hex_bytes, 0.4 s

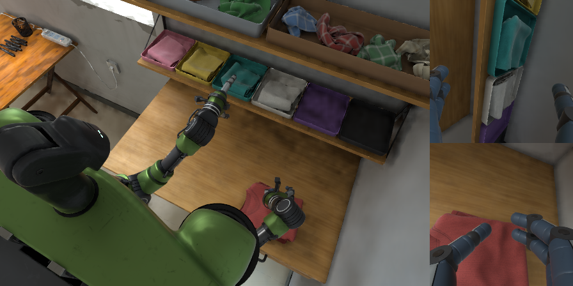R 280 1046 390, 43 71 56, 90 -35 -25, 24, tips 0 -21 146, 12 20 146, -12 20 146. L 62 806 668, 39 58 72, 20 -81 55, 126, tips 0 75 146, 12 -73 147, -12 -74 147. Base. Camera 2017, 1 86 50, 100 -1 0

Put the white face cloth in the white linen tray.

8027FC7FD800800800CDD8008008008008008008008008008E67EA80E7998007F9000800800800800800800800800800800800800
